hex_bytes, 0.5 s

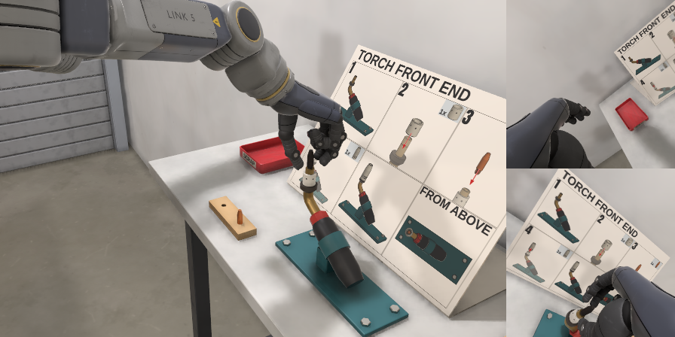R 86 352 672, 8 100 3, 93 -9 36, 23, tips 15 28 124, 24 66 125, 6 66 125, -10 40 66, -21 39 60. L -139 164 964, 0 100 0, -89 0 -45, 96, tips 15 12 123, 21 -106 124, 4 -106 125, -13 -107 122, -28 -104 102. Base. Camera 524, 0 48 87, 100 0 0

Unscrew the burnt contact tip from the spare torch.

81880C7F07E87A1C5FC3D800800800800800800800800800800800800800800800800800800800800800000800800800800800800800800800800800800800800800800800800
